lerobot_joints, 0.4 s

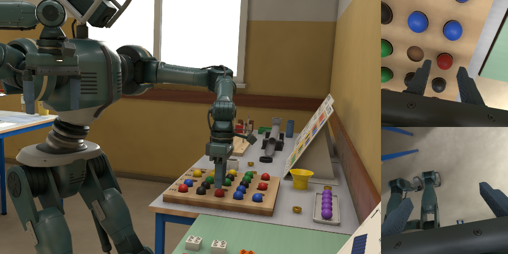R joints -7 111 31 132 -59 93 -131, 289 -300 302, 0 0 -100, 0 -100 0, 110. L joints 87 28 -102 87 -92 76 -101, 497 118 70, 0 0 -100, 34 -94 0, 43. Torso joints 355. Base. Camera 1101 -888 431, -57 80 -17, 81 59 4
{"right_j1.pos": -6.7, "right_j2.pos": 110.5, "right_j3.pos": 30.8, "right_j4.pos": 131.8, "right_j5.pos": -59.3, "right_j6.pos": 92.7, "right_j7.pos": -130.6, "right_grip.pos": 100, "left_j1.pos": 86.9, "left_j2.pos": 28.1, "left_j3.pos": -102.4, "left_j4.pos": 86.9, "left_j5.pos": -92.1, "left_j6.pos": 76.2, "left_j7.pos": -100.7, "left_grip.pos": 39, "t1.pos": 355.0, "forward.pos": 0.0, "left.pos": 0.0, "turn_left.pos": 0.0}

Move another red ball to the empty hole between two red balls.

{"right_j1.pos": -6.8, "right_j2.pos": 110.6, "right_j3.pos": 30.8, "right_j4.pos": 131.8, "right_j5.pos": -59.3, "right_j6.pos": 92.7, "right_j7.pos": -130.6, "right_grip.pos": 100, "left_j1.pos": 85.7, "left_j2.pos": 27.8, "left_j3.pos": -102.8, "left_j4.pos": 86.2, "left_j5.pos": -92.9, "left_j6.pos": 75.1, "left_j7.pos": -100.9, "left_grip.pos": 39, "t1.pos": 354.9, "forward.pos": 0.0, "left.pos": 0.0, "turn_left.pos": 0.0}
